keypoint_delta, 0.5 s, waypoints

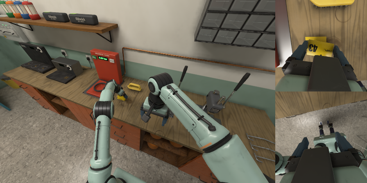R 76 433 251, 0 100 0, 93 0 -38, 94. L -147 684 650, 24 91 35, 82 0 -57, 89. Camera 746, 0 70 72, 100 0 0

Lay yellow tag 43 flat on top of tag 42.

R500500500 L502505521481500535486500487
